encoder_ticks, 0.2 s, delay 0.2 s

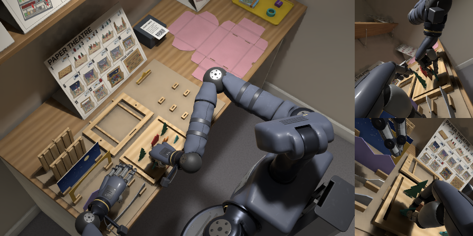R joints 86 4 -104 115 39 -100 117, 430 69 893, 15 0 -99, 99 -5 15, 0, tips 15 41 124, 16 55 125, 7 44 65, -10 42 57, -22 42 52. L joints 57 77 -71 107 151 -48 -85, 445 217 947, 10 -52 -85, -17 83 -53, 96, tips 15 12 123, 21 -105 125, 4 -106 125, -12 -107 121, -28 -104 102. Torso joints 663. Base. Camera 83 539 2194, 27 -45 -85, -80 -60 7
3026,2088,860,3361,2493,912,3378,0,15,41,124,16,55,125,7,44,65,-10,42,57,-22,42,52,2693,2926,1241,3268,3762,1501,1080,96,15,12,123,21,-105,125,4,-106,125,-12,-107,121,-28,-104,102,663,0,0,2048

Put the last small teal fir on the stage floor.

3016,2112,863,3359,2485,948,3375,0,16,44,123,17,51,124,7,44,64,-11,42,57,-21,41,52,2693,2925,1241,3267,3762,1500,1079,96,16,12,124,21,-106,124,4,-107,125,-12,-107,121,-28,-104,102,663,0,0,2048
